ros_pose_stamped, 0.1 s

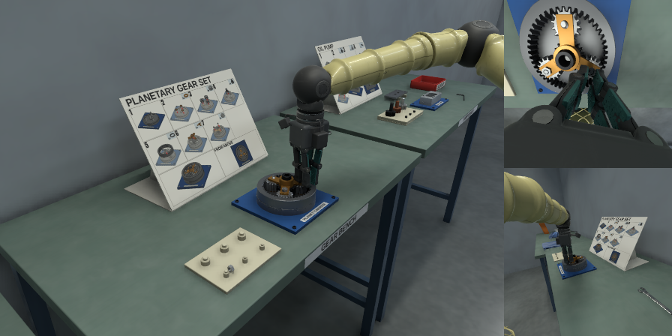R 695 -144 79, -1 0 -100, -36 -93 0, 12. Base. Camera 292 634 530, 53 -72 -44, -81 -59 0
pose: {position: {x: 0.6946, y: -0.1443, z: 0.0788}, orientation: {x: 0.984, y: -0.181, z: -0.003, w: 0.001}}
gripper: {position: 0.0119}
base: {forward: 0.0000, left: 0.0000, turn_left: 0.000}

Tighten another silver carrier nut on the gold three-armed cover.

pose: {position: {x: 0.6965, y: -0.1415, z: 0.0795}, orientation: {x: 0.960, y: -0.280, z: 0.000, w: 0.004}}
gripper: {position: 0.0001}
